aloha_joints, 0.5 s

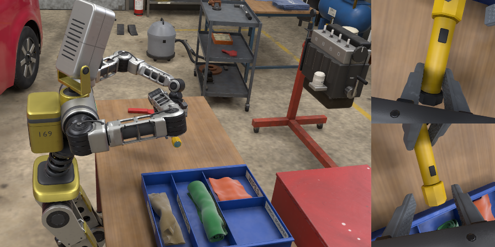R joints 99 6 -100 99 72 -73 9, 440 82 191, 40 15 -90, 92 -5 40, 53. L joints 92 45 -101 91 110 -73 -50, 461 165 147, -12 -31 -94, -99 5 11, 27. Torso joints 432. Base. Camera -9 -1439 1130, 27 83 -49, 96 -27 7
[1.610, 0.789, -1.761, 1.595, 1.913, -1.276, -0.879, 0.24, 1.725, 0.104, -1.742, 1.728, 1.264, -1.275, 0.151, 0.48, 0.432, 0.000, 0.000, 0.000]

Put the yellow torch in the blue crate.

[1.601, 0.762, -1.754, 1.537, 1.957, -1.330, -0.899, 0.18, 1.672, 0.023, -1.751, 1.613, 1.252, -1.248, 0.129, 0.51, 0.432, 0.000, 0.000, 0.000]
